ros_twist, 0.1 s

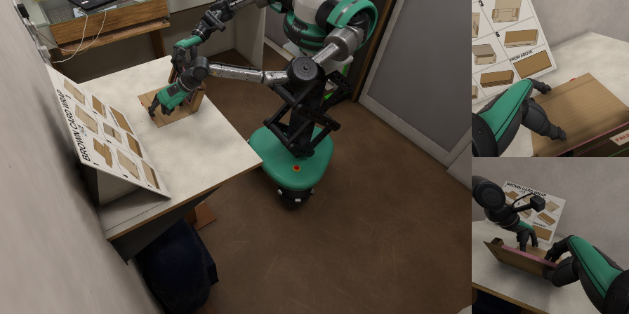R 622 -25 1031, 41 42 -81, 89 0 45, 15, tips 15 31 124, 23 60 125, 6 61 125, -11 43 56, -22 42 51. L 739 63 968, 5 -35 -94, -100 0 -6, 94, tips 15 7 124, 24 -103 125, 6 -102 125, -10 -40 66, -21 -39 60. Base. Camera 953 918 1694, -33 -56 -77, -86 51 -1

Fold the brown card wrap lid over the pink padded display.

right_twist: {linear: {x: 0.071, y: 0.000, z: -0.005}, angular: {x: 0.00, y: 0.72, z: -0.02}}
right_gripper: {position: 0.000}
right_thumb: {thumb_x: 0.004, thumb_y: 0.013, thumb_z: -0.002}
right_index: {index_x: 0.000, index_y: 0.000, index_z: 0.000}
right_middle: {middle_x: -0.005, middle_y: -0.010, middle_z: -0.010}
right_ring: {ring_x: 0.000, ring_y: 0.000, ring_z: 0.000}
right_little: {little_x: 0.000, little_y: 0.000, little_z: 0.000}
left_twist: {linear: {x: 0.000, y: 0.000, z: 0.000}, angular: {x: 0.00, y: 0.00, z: 0.00}}
left_gripper: {position: 0.096}
left_thumb: {thumb_x: 0.002, thumb_y: 0.001, thumb_z: -0.012}
left_index: {index_x: 0.000, index_y: 0.000, index_z: 0.000}
left_middle: {middle_x: 0.000, middle_y: 0.000, middle_z: 0.000}
left_ring: {ring_x: 0.000, ring_y: 0.000, ring_z: 0.000}
left_little: {little_x: 0.000, little_y: 0.000, little_z: 0.000}
cmd_vel: {linear: {x: 0.000, y: 0.000}, angular: {z: 0.00}}
